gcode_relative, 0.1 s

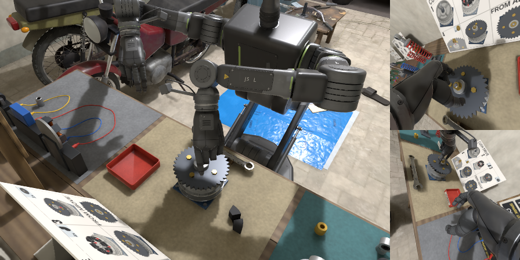R 473 -231 190, 0 0 -100, 71 70 0, 57, tips 15 11 124, 24 83 126, 6 83 125, -10 40 66, -21 39 60. L 577 75 126, 0 1 -100, -79 -61 0, 47, tips 15 -4 124, 15 -89 125, 6 -43 74, -10 -40 66, -21 -39 60. Base. Camera 976 347 713, -57 -42 -70, -59 81 0

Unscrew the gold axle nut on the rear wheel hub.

T1 G91 G1 X0.0 Y0.0 Z0.0 A0.0 B0.0 C0.0 S57.7
T2 G91 G1 X0.0 Y-0.2 Z-0.4 A-0.2 B-0.1 C-10.3 S46.7
